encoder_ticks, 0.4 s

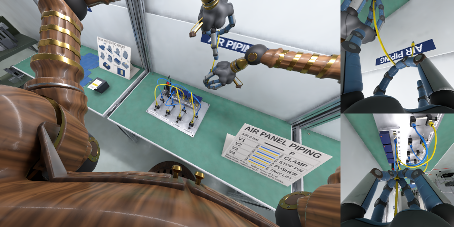R joints 48 97 -103 109 103 -45 -60, 694 -79 326, 15 51 -85, -44 80 40, 11, tips 0 -15 178, 15 0 178, 0 15 178, -16 -1 178. L joints 32 106 -82 103 84 -62 -14, 775 -59 573, 49 -40 -77, 13 91 -39, 0, tips 0 8 163, 116 0 177, -1 -9 163, -115 0 177. Torso joints 444. Base. Camera 104 16 872, 49 13 -86, 25 -97 0
2595,3157,878,3287,3223,1539,1368,11,0,-15,178,15,0,178,0,15,178,-16,-1,178,2414,3256,1117,3215,3004,1347,1893,0,0,8,163,116,0,177,-1,-9,163,-115,0,177,444,0,0,2048

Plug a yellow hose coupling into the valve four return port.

2595,3157,878,3287,3223,1540,1368,0,0,-4,171,-2,0,168,-1,-2,168,1,0,168,2414,3256,1117,3215,3004,1347,1893,0,0,-10,147,116,0,177,0,18,138,-115,0,178,444,0,0,2048
